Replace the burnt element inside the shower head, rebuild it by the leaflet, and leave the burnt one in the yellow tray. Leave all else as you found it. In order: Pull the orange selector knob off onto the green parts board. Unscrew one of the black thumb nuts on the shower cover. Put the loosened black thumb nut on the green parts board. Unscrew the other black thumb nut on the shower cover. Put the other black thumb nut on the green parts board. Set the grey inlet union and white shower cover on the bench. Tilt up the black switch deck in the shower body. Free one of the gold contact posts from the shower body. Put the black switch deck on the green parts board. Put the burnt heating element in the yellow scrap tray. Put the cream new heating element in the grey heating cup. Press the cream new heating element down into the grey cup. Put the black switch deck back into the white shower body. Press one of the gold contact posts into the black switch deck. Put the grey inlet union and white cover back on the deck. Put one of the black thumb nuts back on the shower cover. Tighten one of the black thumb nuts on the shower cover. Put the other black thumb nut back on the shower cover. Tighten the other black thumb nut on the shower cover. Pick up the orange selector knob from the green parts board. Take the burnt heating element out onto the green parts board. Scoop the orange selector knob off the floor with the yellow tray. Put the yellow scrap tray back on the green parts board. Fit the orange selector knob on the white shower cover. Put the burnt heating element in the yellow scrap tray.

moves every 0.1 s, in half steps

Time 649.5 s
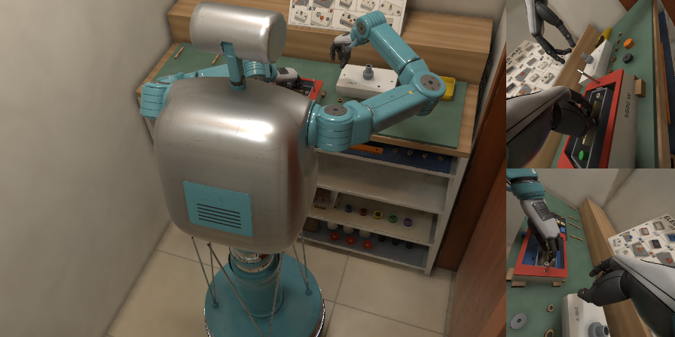C548 R551756589500600500451500587021t523542624i521597625m504561625e593723505 L505782591504597525413516454003t519445618i522417626m502436627e409751569

L500500500500500500500
hold
Lt501500500
hold
Lm501500500
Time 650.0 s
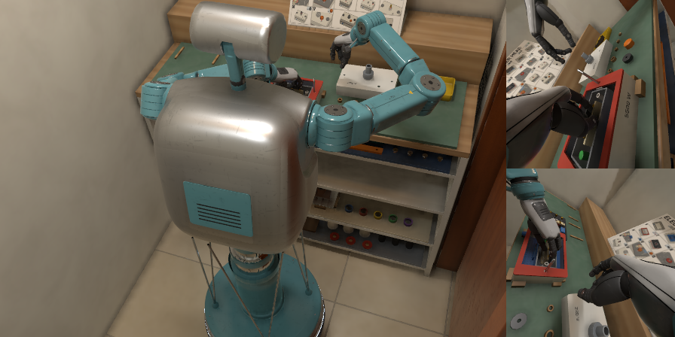C548 R551756589500600500451500587021t523542624i521597625m504561625e593723505 L505783591504597525413516454003t520445618i522417626m502436627e409751569

hold
Lt498504502m501498500
Lt497508504m502496499
hold
hold
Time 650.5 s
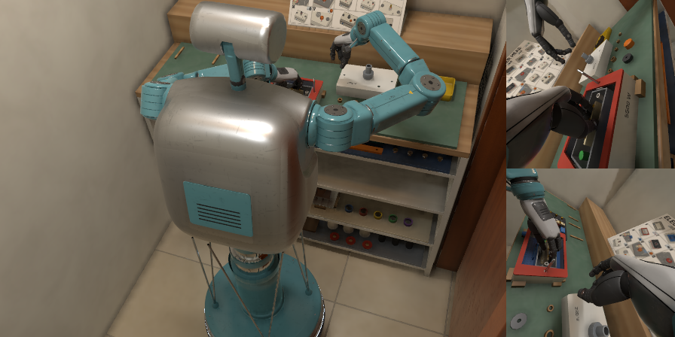C548 R551756589500600500451500587021t523542624i521597625m504561625e593723505 L505783591504597525413516454011t518451621i522417626m504433626e409751569

Lm500499499
Lt499503501
Lt499504501
hold
Lt500504501
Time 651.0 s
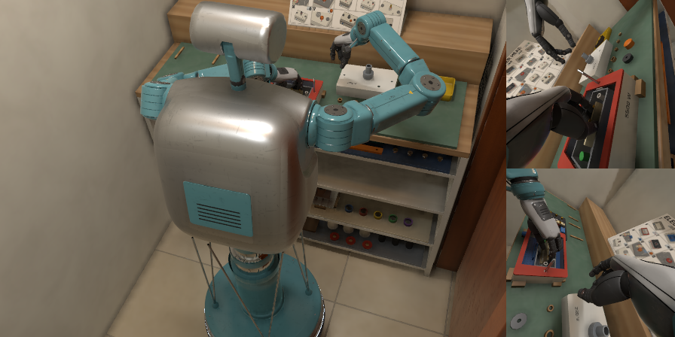C548 R551756589500600500451500587021t523542624i521597625m504561625e593723505 L505783591504597525413516454015t517455622i522417626m504432625e409751569

hold
Lt501502500
Lt501500499
Lt501498499
Lt501494498
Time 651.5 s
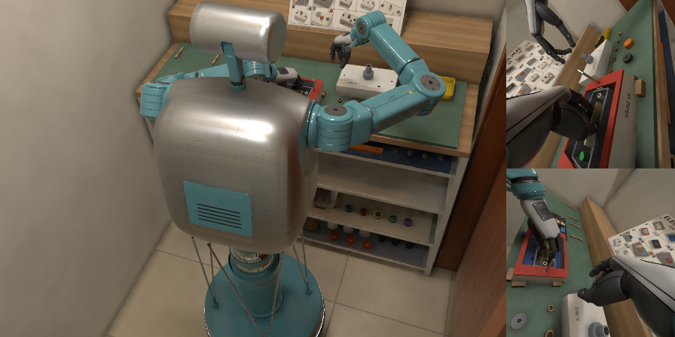C548 R551756589500600500451500587021t523542624i521597625m504561625e593723505 L505783591504597525413515454015t517454621i522417626m504432625e409751569

Lt502491497
L500496500t501496499
L500492500t500501501
L500486500499500498500t499504502
L500484500496502497500t499504502
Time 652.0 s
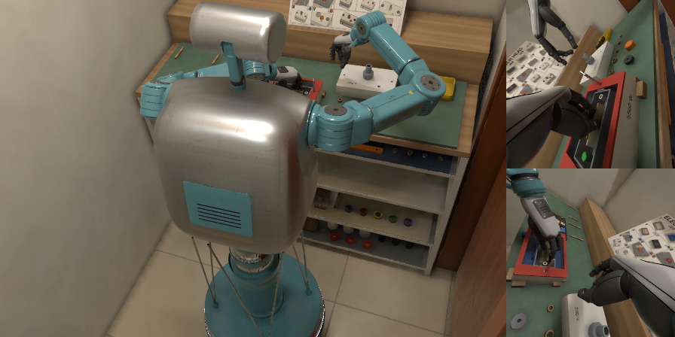C548 R551756589500600500451500587021t523542624i521597625m504561625e593723505 L505781591505597525413516454011t518451621i522417626m504432625e409751569

L499484503492504493500
L499486503490506489500
L499486503490506489500i499500500
L499486503490506489500
L500488504491504491500
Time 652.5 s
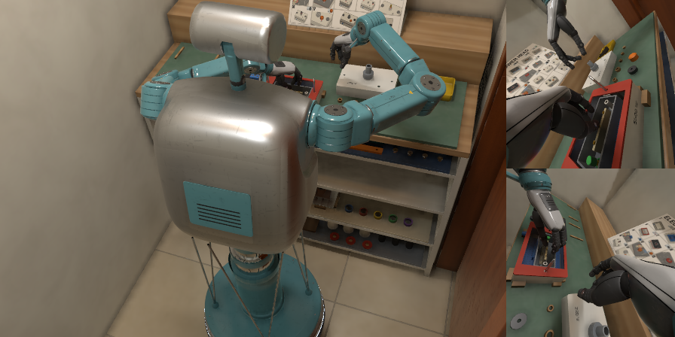C548 R551756589500600500451500587021t523542624i521597625m504561625e593723505 L505777591514598516412520457013t517453622i521417626m504432625e406749570

L501490502492502493500
hold
L500498500
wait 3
Li500499500
Lt515495498i501490499m500494502
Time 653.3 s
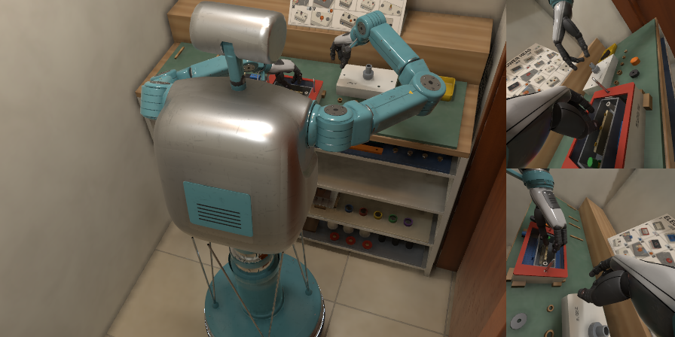C548 R551756589500600500451500587021t523542624i521597625m504561625e593723505 L505776591516598514412521457013t518453622i521417626m504432625e404749570

Lt535482489i502474495m500472505
Lt543468476i504453482m500439495
Lt531458463i504454477m500428480
Lt508457459m501444474
Lt495471473i502487489
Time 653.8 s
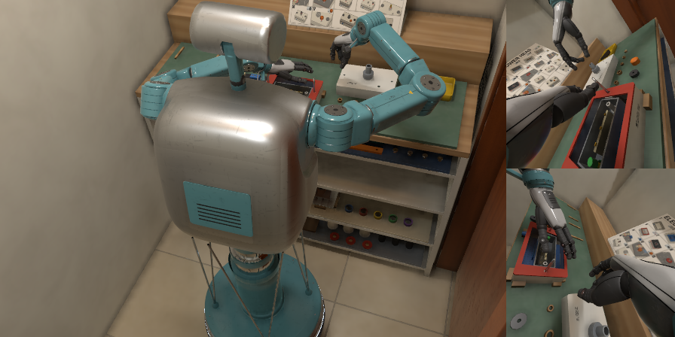C548 R551756589500600500451500587021t523542624i521597625m504561625e593723505 L505776591516598514412521457032t565405581i526363603m504354609e404749570

Lt497487486
Lt496500501i496511510m500507506
Lt496515510i491541525m499547521
Lt487530514i491573525m500592504
Lt476542508i494574514m502594466
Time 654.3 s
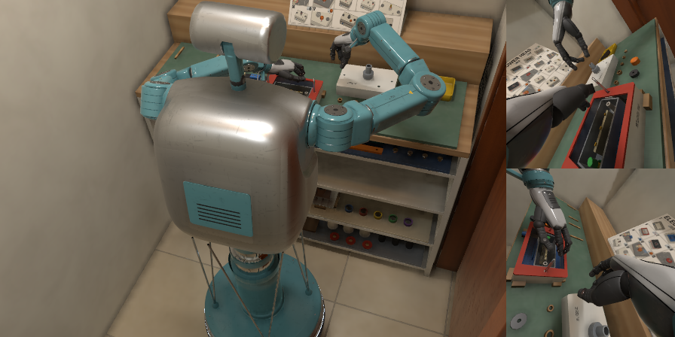C548 R551756589500600500451500587021t523542624i521597625m504561625e593723505 L505776591516598514412521457000t551416587i517412628m504418622e404749570

Lt470542497i499554500m502561453
Lt477530493
Lt486517494i501509498
Lt492505497i500501500m500501494
Lt496502498
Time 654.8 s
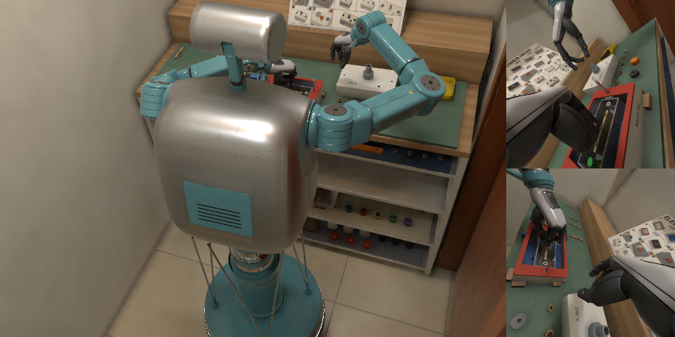C548 R551756589500600500451500587021t523542624i521597625m504561625e593723505 L505776591516598514412521457000t523453581i517450625m506457577e404749570

L503502501501502497500t498502499i500502499
L508506503503502496500t498502499
L511510504504500494500t498502500
L513510505503500492500i500501500
L512508503504500494500i500500501
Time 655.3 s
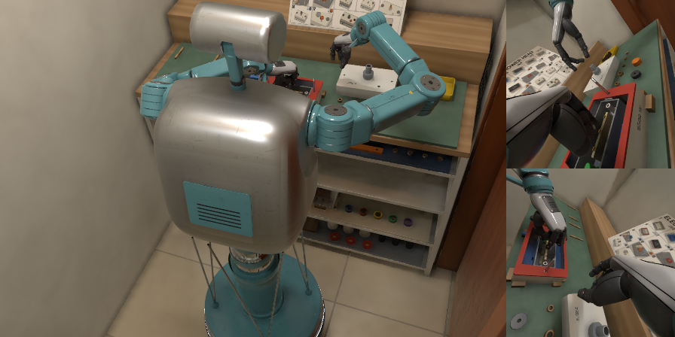C548 R551756589500600500451500587021t523542624i521597625m504561625e593723505 L508778592521596516413526458000t521456580i517452625m506457575e405751569

L510506502504500494500
hold
hold
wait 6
L500502500
L500504500
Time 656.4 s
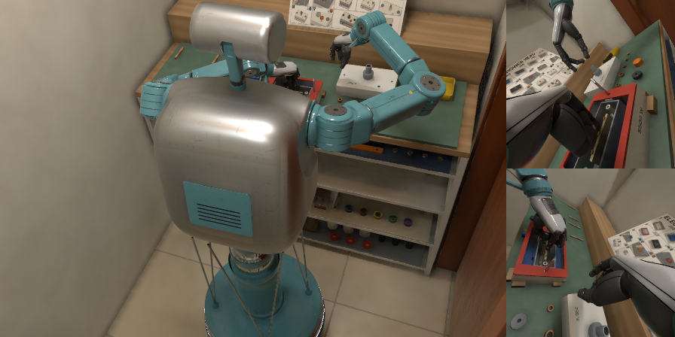C548 R551756589500600500451500587021t523542624i521597625m504561625e593723505 L509778592523596517414528458000t521456580i517453624m506457575e405752568

L500506500
L501506497
L501506497
L499506498
L499506498
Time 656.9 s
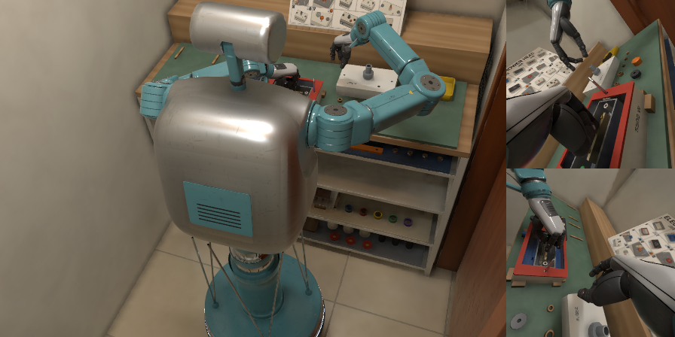C548 R551756589500600500451500587021t523542624i521597625m504561625e593723505 L509780592523596517414528458000t521456580i517453624m506457575e405753567

L499506498
L500506500
L500508500
L500508500
L498510501
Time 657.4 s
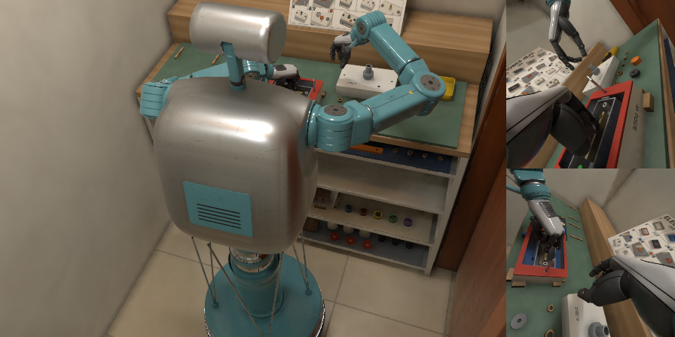C548 R551756589500600500451500587021t523542624i521597625m504561625e593723505 L509781592523596517414529458000t521456580i517453624m506457575e405753567

L498512501
L498512501499500503500i499498501
L498514501
L498516501
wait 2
Li500499500
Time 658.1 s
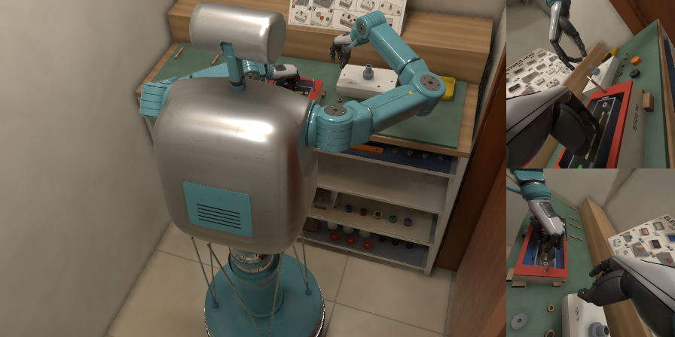C548 R551756589500600500451500587021t523542624i521597625m504561625e593723505 L509781592524596517414529459000t521456580i517453624m506457575e404753567

hold
hold
L497500499i499496501
L497482499499500503500
L498458505498504501500i499496502
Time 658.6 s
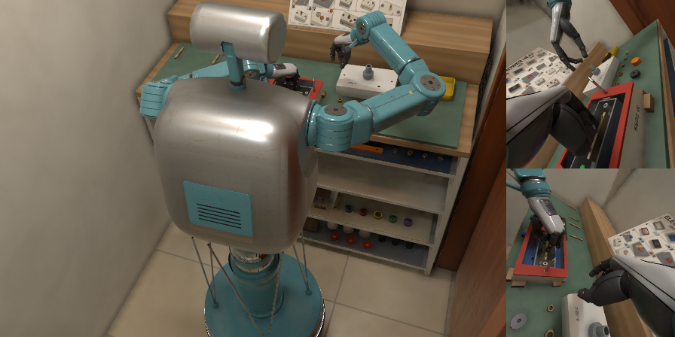C548 R551756589500600500451500587021t523542624i521597625m504561625e593723505 L508779591523596517413528459000t521456580i517449625m506457575e404753567

L494442511497508504500i500501500
L486438522494514507500
L480440532490520511500i501504499
L473444537488524512500
L469450537490526511500
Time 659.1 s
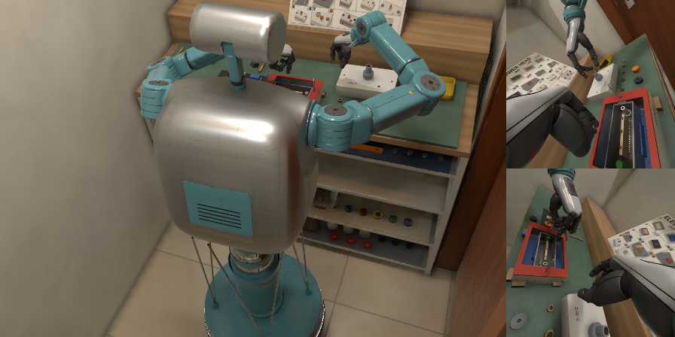C548 R551756589500600500451500587021t523542624i521597625m504561625e593723505 L503764598517598507406518472000t521456580i517451625m506457575e404740574

L459466535494528510500i500501500
L450482535495530509500
L444492535498530510500
L445496537498530510500
L445496537500530509500
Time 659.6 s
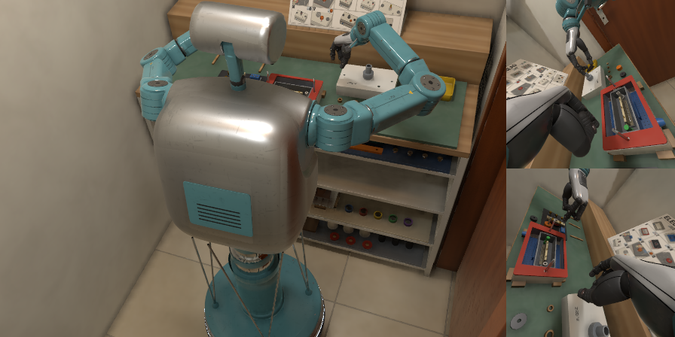C548 R551756589500600500451500587021t523542624i521597625m504561625e593723505 L490760607510600500401510497000t521456580i517452624m506457575e400733576

L445496537500532509500
L444502535500532509500
L445510533500532509500
L445520528501530506500
L443526525503530505500
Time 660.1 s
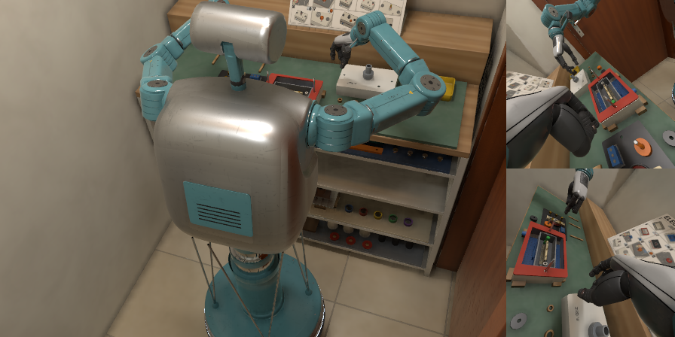C548 R551756589500600500451500587021t523542624i521597625m504561625e593723505 L475762615504600499403504525000t521456580i517452624m506457575e401730577

L440532524503532505500
L440534524503532505500e506490504
L446536521500526504500
L451538519502520504500
L466538512
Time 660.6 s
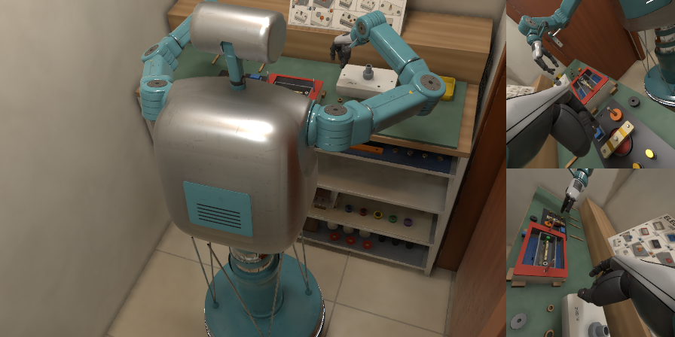C548 R551756589500600500451500587021t523542624i521597625m504561625e593723505 L461771620501600500411501546000t521456580i517452624m506457575e402729577

L479532508501504502500
L490520502
hold
hold
hold
Lt500499502i499497501
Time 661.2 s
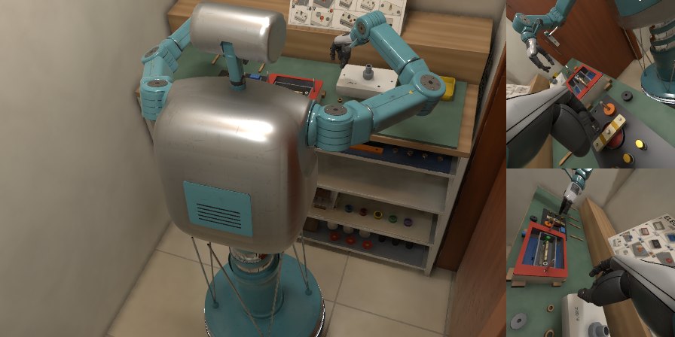C548 R551756589500600500451500587021t523542624i521597625m504561625e593723505 L459775621500600500412500547000t521456580i517452624m506457575e402731577

Lt499500515i499482504m500499511
Lt497517537i500468505m499488532
Lt495545542i501450500m498460547
Lt495552528i503462498m498441538
Lm499448519
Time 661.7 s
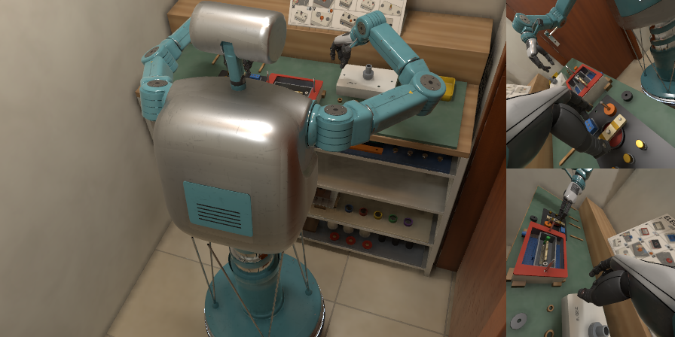C548 R551756589500600500451500587021t523542624i521597625m504561625e593723505 L459775621500600500412500547075t516498625i518403627m504413625e402731577

Lt499521498i504488497
Lt500509498m500489500
Lt500505499
hold
hold
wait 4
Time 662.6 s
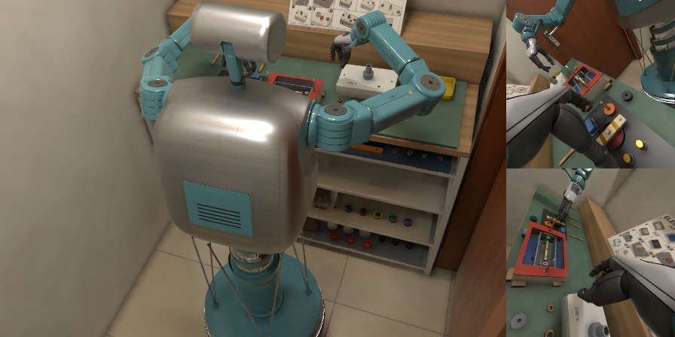C548 R551756589500600500451500587021t523542624i521597625m504561625e593723505 L459775621500600500412500547096t515512623i522395624m504394626e402731577

L498504501t500498501i500501501m500502500
L498508501t500493501i500507501m500507500
L497512499499502498500t500488501i500512501m500512500
L497514499t500487501i500514501m500511500
L496516500t500489501i500512500m500511500
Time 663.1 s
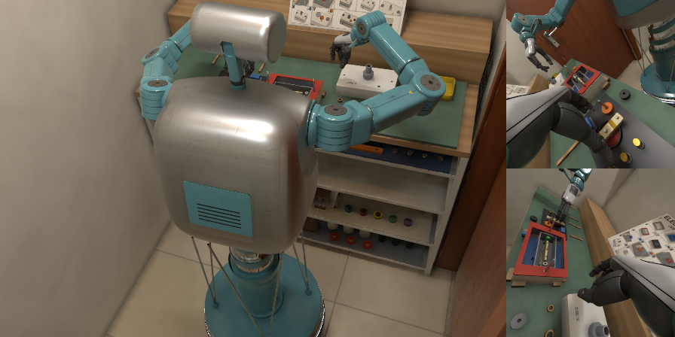C548 R551756589500600500451500587021t523542624i521597625m504561625e593723505 L458777621501600499412501548079t515501624i521408626m504406625e402732576

L496518500i500511500m500512500
L496518502i500503500m500511500
L497518504t500499498i500504500m500505500
L499518503t500494499m500503500
L500516500t500501500i500502500
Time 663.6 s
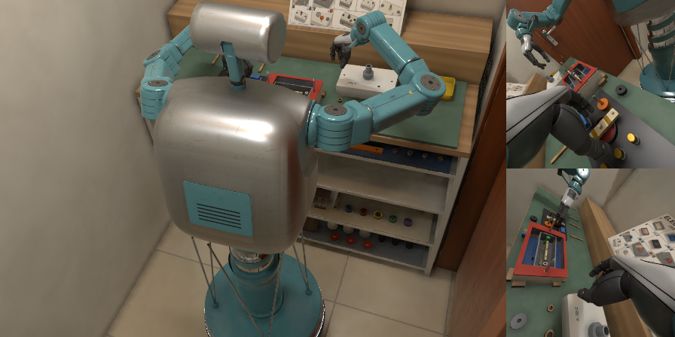C548 R551756589500600500451500587021t523542624i521597625m504561625e593723505 L458782621501600499412501548061t516493625i521417626m504417626e402733576

L499514498t500492500i500508499m500505499
L499510498t500498500i500501500m500501500
hold
Lt500500499i500499500m500499500
Lt500499500i500499500m500499500
Li500499500
hold
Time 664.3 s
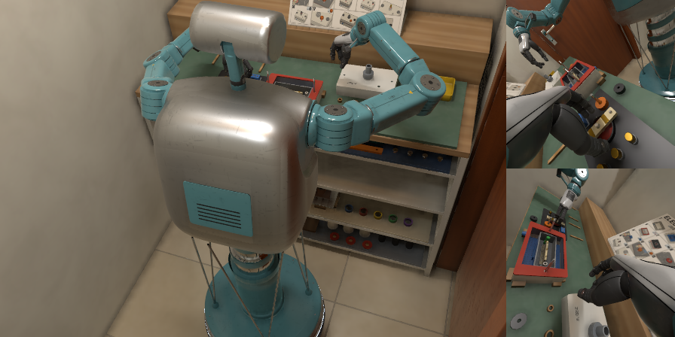C548 R551756589500600500451500587021t523542624i521597625m504561625e593723505 L457784621501600499412501548056t516489625i521418626m504418625e402734576

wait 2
L500502500
L503504501499502498500
L503508501
L503508501
L503508501
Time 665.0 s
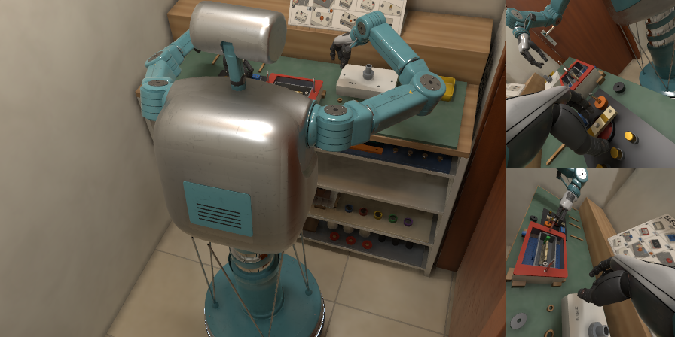C548 R551756589500600500451500587021t523542624i521597625m504561625e593723505 L458785621502600499412502548056t516489625i521418626m504418625e403735576

L504508503
L501510502
L500508500
L500508500
L501508502
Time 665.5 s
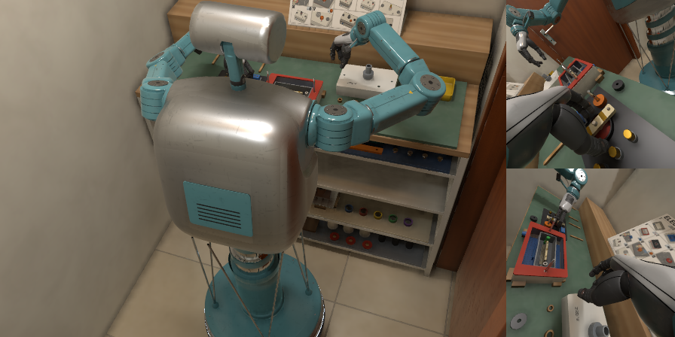C548 R551756589500600500451500587021t523542624i521597625m504561625e593723505 L458787621502600499412502548056t516489625i521418626m504418625e404735576

L501508502
L500508500
L498510501
L498510501
L500508500
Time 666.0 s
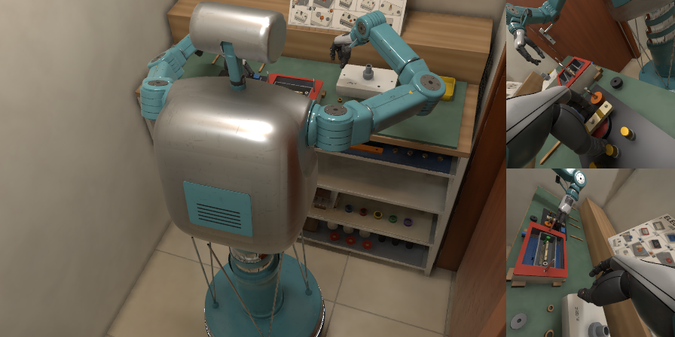C548 R551756589500600500451500587021t523542624i521597625m504561625e593723505 L458790622502600499412502548056t516489625i521418626m504418625e405736576

L500506500
L500506500
L500500500
Lt499499499
hold
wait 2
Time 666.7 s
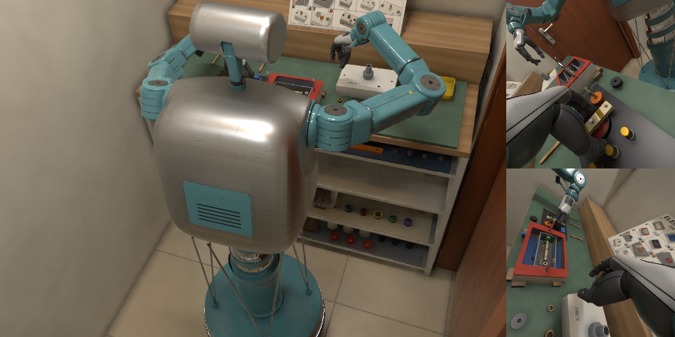C548 R551756589500600500451500587021t523542624i521597625m504561625e593723505 L458790622502600499412502548056t515488624i521418626m504418625e406736576

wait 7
L500502500
hold
L500504500
Lt500500501
L500504500
hold
Lt500501500
hold
hold
Lt500499500i500501500m500501500
Lt500495500i500505500m500505500
hold
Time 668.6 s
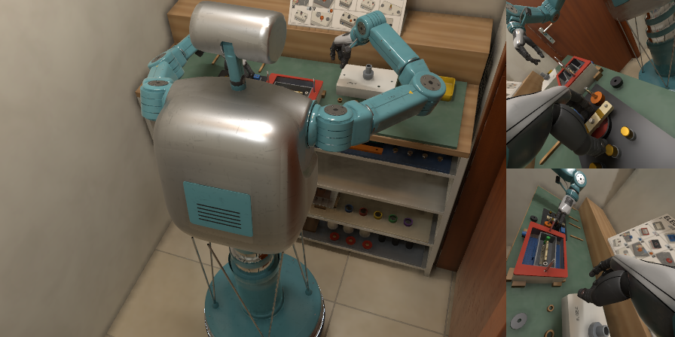C548 R551756589500600500451500587021t523542624i521597625m504561625e593723505 L458790622501600499412501548053t515488624i521419626m504420625e406736576

Li499500500m500505500
Lt500495500i500499500m500505500
Lm501500500
L497502499t500495500
Lm500499500
L500504500t500498500i500502500m500503500
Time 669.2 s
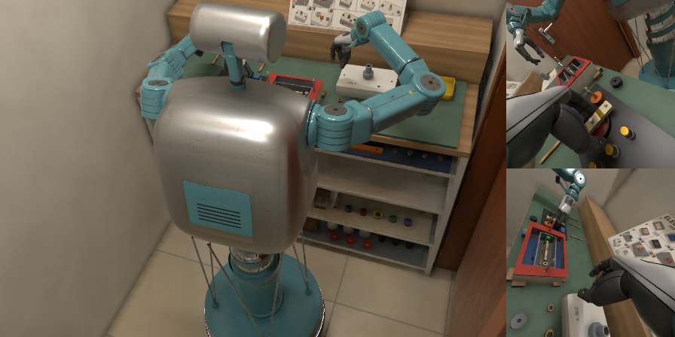C548 R551756589500600500451500587021t523542624i521597625m504561625e593723505 L458790622501600499412501548051t515485625i521418626m504421626e405736576

Lt501489498i499509499m500507498
Lt501479496i499515498m500510498
Lt502473494i499517497m500510497
hold
Lt502473494i500517497m501511497
hold
L499502498
hold
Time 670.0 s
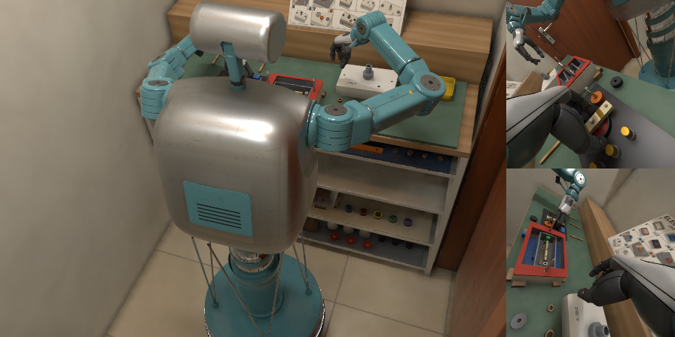C548 R551756589500600500451500587021t523542624i521597625m504561625e593723505 L458790622501600499412501548047t515484624i522421625m504423625e406736576

hold
L500498500
L500494500
L498488501
L498482501
L498482501
L497482499
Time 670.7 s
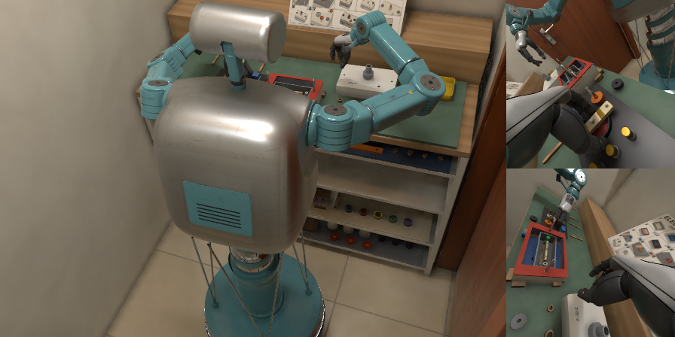C548 R551756589500600500451500587021t523542624i521597625m504561625e593723505 L458787622501600499412502548047t515484624i522421625m504423625e405736576

L500484500
L500486500
hold
L500496500
hold
hold
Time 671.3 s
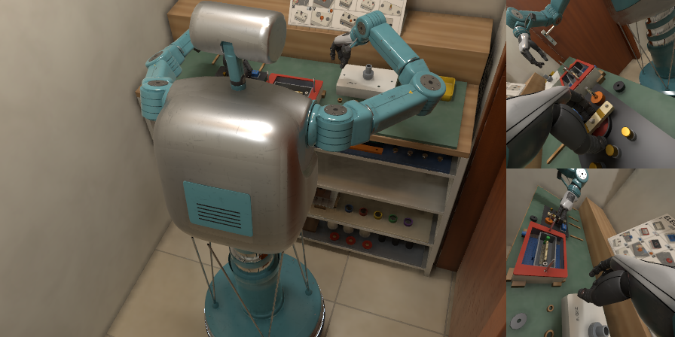C548 R551756589500600500451500587021t523542624i521597625m504561625e593723505 L458785622502600499412502548047t515484624i522421625m504423625e404735576

L502488499
L501476497
L501460497
L501452497
L499446498
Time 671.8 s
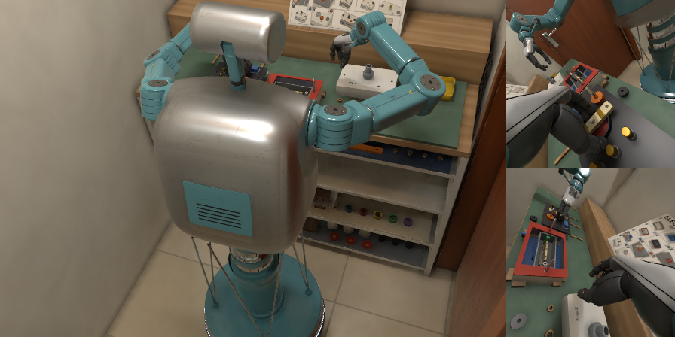C548 R551756589500600500451500587021t523542624i521597625m504561625e593723505 L458778621502600499412502548047t515484624i522421625m504423625e403733576

L497446495
L504446494
L508446494
L515450491
L522454485
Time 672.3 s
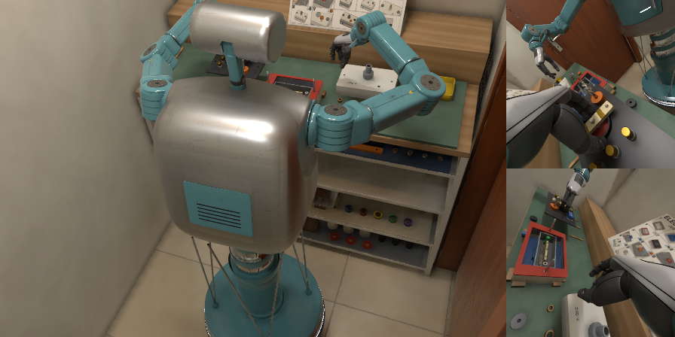C548 R551756589500600500451500587021t523542624i521597625m504561625e593723505 L459764620502600499412502548047t515484624i522421625m504423625e401728577

L528462480
L534468479e504488505
L538480478
L542492476500502500500
L547498473
